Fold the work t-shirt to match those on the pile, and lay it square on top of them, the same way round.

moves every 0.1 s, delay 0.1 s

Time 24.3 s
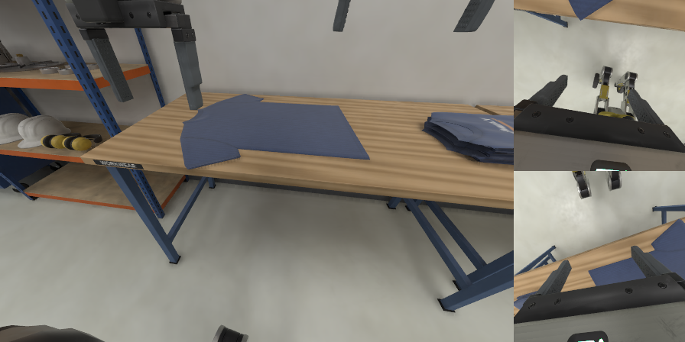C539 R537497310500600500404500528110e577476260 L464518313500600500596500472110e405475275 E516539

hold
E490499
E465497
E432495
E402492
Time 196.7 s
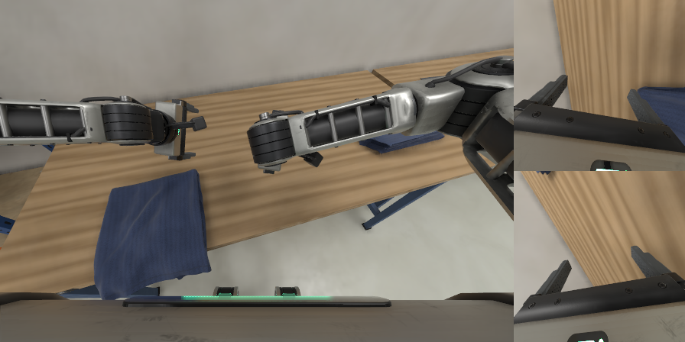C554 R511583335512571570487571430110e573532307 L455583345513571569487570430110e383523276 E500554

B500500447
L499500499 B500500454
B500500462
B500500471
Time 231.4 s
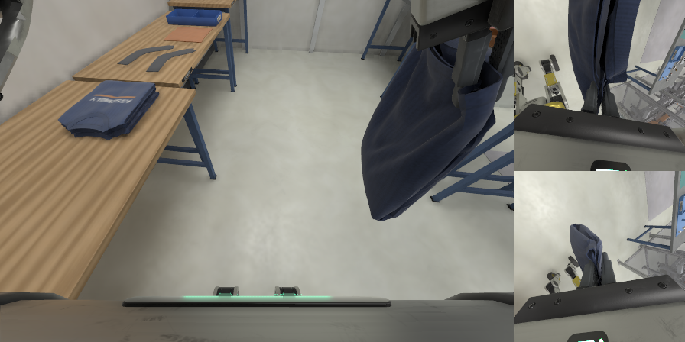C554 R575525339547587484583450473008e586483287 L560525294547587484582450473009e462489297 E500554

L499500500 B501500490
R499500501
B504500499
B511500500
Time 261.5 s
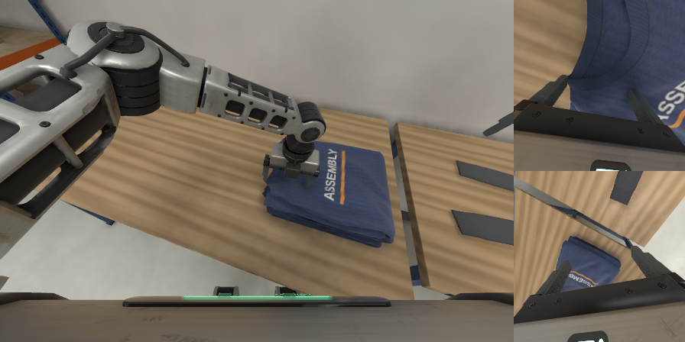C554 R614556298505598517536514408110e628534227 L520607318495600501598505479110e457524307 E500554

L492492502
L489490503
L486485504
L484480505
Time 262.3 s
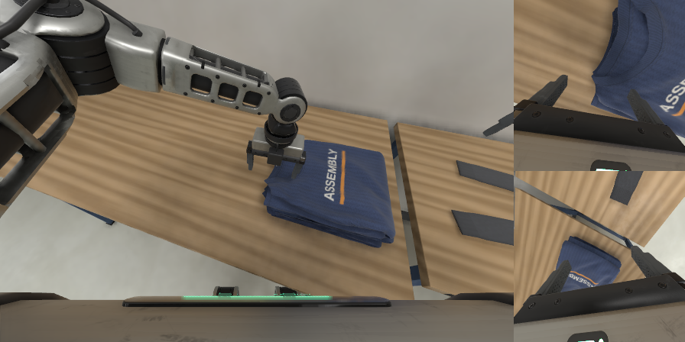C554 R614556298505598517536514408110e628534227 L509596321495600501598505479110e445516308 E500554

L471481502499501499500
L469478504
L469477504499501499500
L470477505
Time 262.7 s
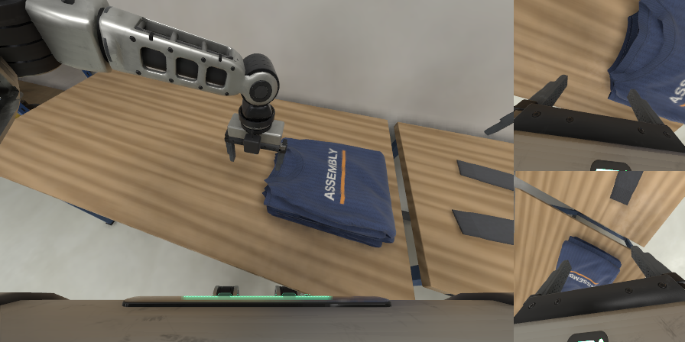C554 R614555298505598517536514408110e628534227 L496587322497600501597503477110e431509306 E500554

L471478505500501499500
L473480503e474489488
L477483502499501500500e479490489
L483487501
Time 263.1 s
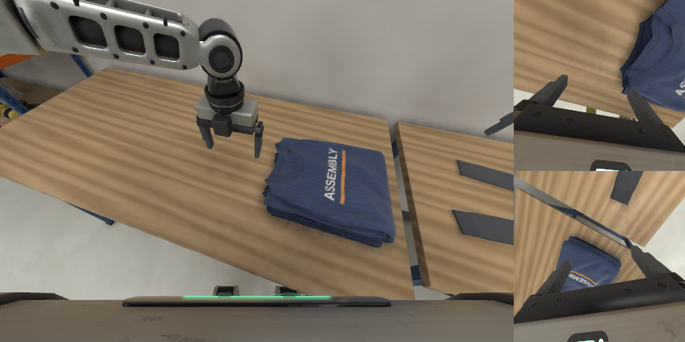C554 R614555298505598517536514408110e628534227 L484577324499600501597501476110e418504301 E500554

L491493501
L498498500500500500500
hold
hold
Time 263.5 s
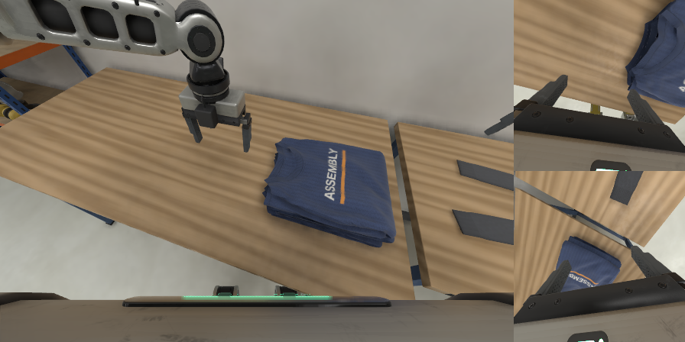C554 R614555298505598517536514408110e628534227 L479574324499600500597501475110e413503299 E500554

B499500500
B493500500
B481500500
B466500500
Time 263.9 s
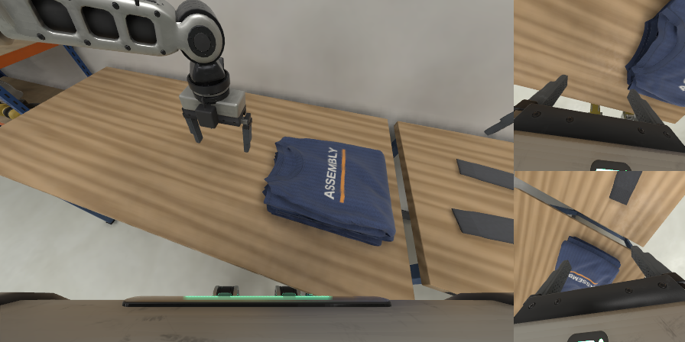C555 R614555298506598517536513408110e628534227 L479574324499600500597501475110e414503299 E500554

B454500500
R500499498 B446500500
B442500500
B440500500
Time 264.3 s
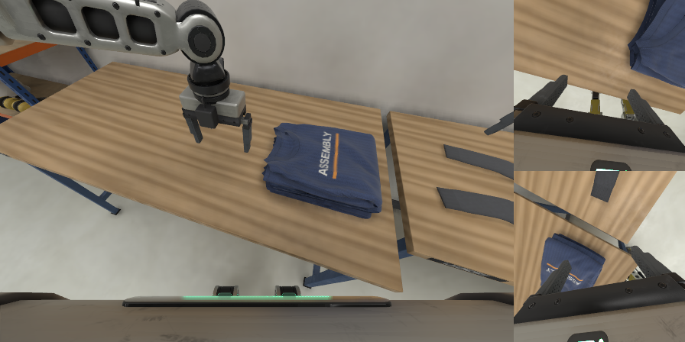C554 R614555298506598517536514408110e628534230 L479574324499600500597501475110e414503302 E500554

B442500500
B448500500
B457500500
B468500500
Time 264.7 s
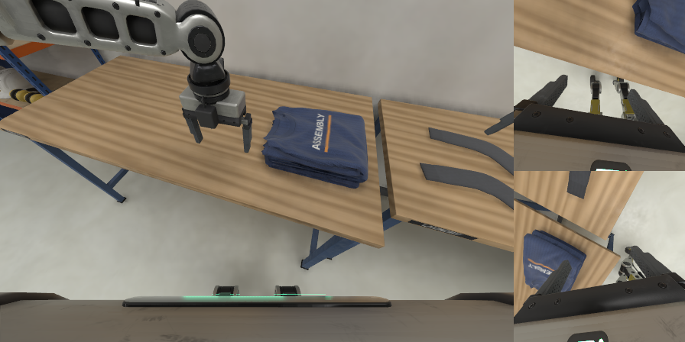C554 R614555298506598517536514408110e628534230 L479573324499600500597501475110e414503302 E500554

B481500500
hold
hold
hold
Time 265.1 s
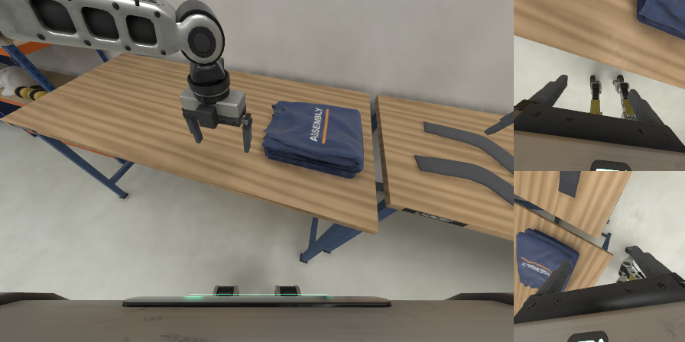C554 R614555298506598517536514408110e628534227 L479573324499600500597501475110e414503299 E500554

hold
hold
hold
hold
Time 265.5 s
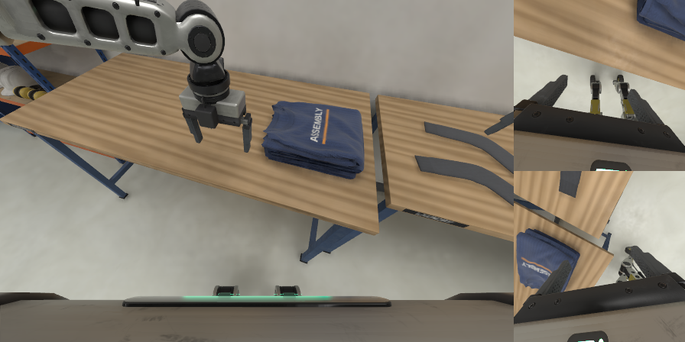C554 R614555298506598517536514408110e628534227 L479574324499600500597501475110e414503299 E500554

hold
hold
hold
hold
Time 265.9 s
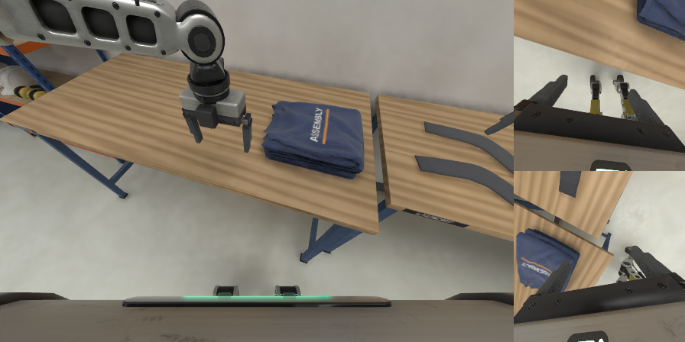C554 R614555298506598517536514408110e628534227 L479574324499600500597501475110e414503299 E500554

hold
hold
hold
hold
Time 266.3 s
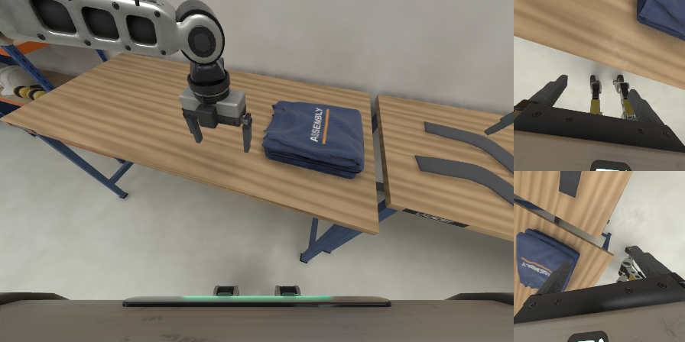C554 R614555298506598517536514408110e628534227 L479574324499600500597501475110e414503299 E500554

done
